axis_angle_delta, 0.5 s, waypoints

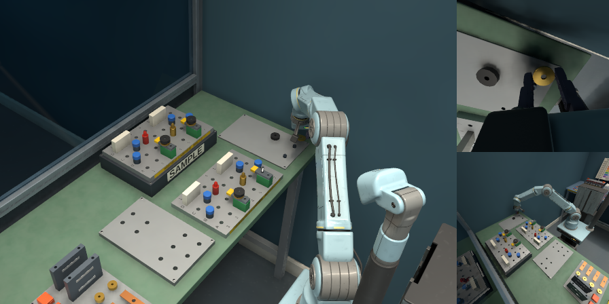R 470 -535 900, 9 -18 -98, -86 -51 1, 32. Base. Camera -135 823 2070, 42 -63 -66, -81 -58 4

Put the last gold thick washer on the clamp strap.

position: -0.5 12.5 4.6; rotation: 0.01 -0.01 1.00 18.9; gripper: 2.3
base: 0.0 0.0 0.0
